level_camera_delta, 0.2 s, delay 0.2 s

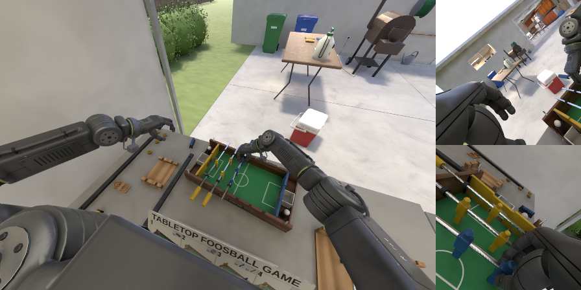R 125 600 430, -3 100 -6, -88 0 48, 9, tips 13 28 104, 20 49 105, 6 49 105, -8 36 47, -18 35 43. L -194 391 404, 27 91 30, -61 41 -68, 35, tips 13 -16 104, 20 -63 106, 5 -63 105, -8 -33 56, -18 -33 50. Base. Camera 681, 0 75 66, 100 0 0

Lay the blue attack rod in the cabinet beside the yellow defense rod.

R500513500499500501491t501519493i498490496m498491495r500499500l500500500 L500500500500500500499t500499500i500500500l500500500 B500500500
